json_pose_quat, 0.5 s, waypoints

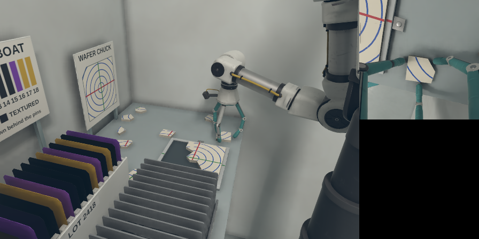R 83 -496 814, 0 0 -100, -70 -71 0, 69, tips 0 -41 199, 35 20 199, -36 21 199. Base. Camera 458 304 1337, -21 -86 -47, -97 23 1
{"arm": {"position": [0.083, -0.496, 0.814], "rotation": [0.001, 0.925, -0.379, -0.001], "gripper": 0.069, "thumb": [0.000, -0.041, 0.199], "index": [0.035, 0.020, 0.199], "middle": [-0.036, 0.021, 0.199]}, "base": [0.000, 0.000, 0.000]}

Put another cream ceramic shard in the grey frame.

{"arm": {"position": [0.083, -0.496, 0.813], "rotation": [0.002, 0.925, -0.379, -0.001], "gripper": 0.060, "thumb": [0.000, -0.036, 0.199], "index": [0.031, 0.018, 0.199], "middle": [-0.032, 0.019, 0.199]}}
